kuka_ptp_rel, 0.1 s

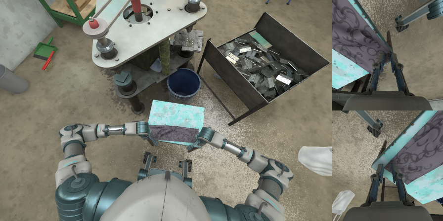R joints 54 45 -77 117 48 -85 -67, 373 -171 508, -1 -1 -100, 68 73 -2, 22. L joints 55 46 -82 121 46 -83 -50, 352 160 507, 1 -1 -100, -82 58 -1, 17. Torso joints 158. Base. Head 10 69. Camera 208 10 1425, 35 6 -93, 17 -98 0

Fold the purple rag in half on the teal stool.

R: PTP_REL {A1 0.03, A2 -0.02, A3 0.04, A4 -0.11, A5 0.01, A6 0.11, A7 -0.07}
R: GRIP(18.5)
